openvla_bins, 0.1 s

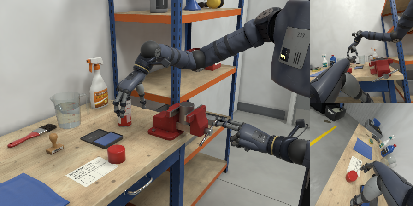R -81 24 1014, 2 94 35, -75 25 -61, 88, tips 14 -5 125, 24 98 126, 6 99 126, -10 40 66, -21 39 59. L 269 118 960, -35 30 89, 77 64 9, 96, tips 15 12 123, 21 -138 103, 4 -134 118, -9 -33 67, -20 -34 63. Camera 1458, -1 -94 -35

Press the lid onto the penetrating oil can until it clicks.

121 137 126 128 132 130 234 128 128 128 128 128 128 128 128 128 128 128 128 128 128 128 128 128 128 128 128 128 255 128 128 128 128 128 128 128 128 128 128 128 128 128 128 128
